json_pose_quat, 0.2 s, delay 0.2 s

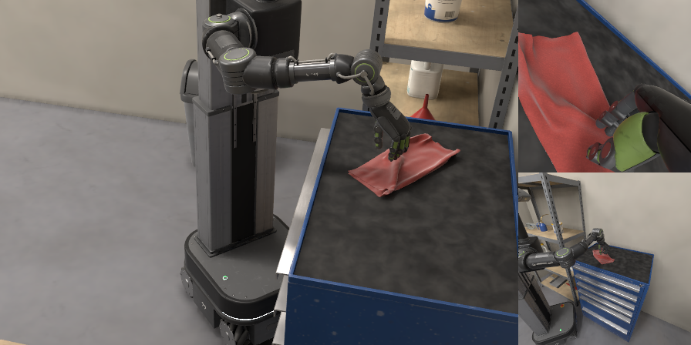R 587 2 1028, -16 -11 -98, 82 53 -20, 22, tips 17 31 113, 24 69 114, 7 70 114, -11 70 111, -27 71 99. Camera 1634 -1031 1976, -68 44 -58, 53 85 2
{"arm": {"position": [0.587, 0.002, 1.028], "rotation": [0.046, -0.474, -0.875, 0.088], "gripper": 0.022, "thumb": [0.017, 0.031, 0.113], "index": [0.024, 0.069, 0.114], "middle": [0.007, 0.070, 0.114], "ring": [-0.011, 0.070, 0.111], "little": [-0.027, 0.071, 0.099]}}

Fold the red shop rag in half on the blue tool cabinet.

{"arm": {"position": [0.592, 0.054, 1.019], "rotation": [0.024, -0.582, -0.811, 0.047], "gripper": 0.038, "thumb": [0.017, 0.023, 0.114], "index": [0.024, 0.077, 0.114], "middle": [0.007, 0.077, 0.114], "ring": [-0.011, 0.078, 0.111], "little": [-0.027, 0.078, 0.098]}}
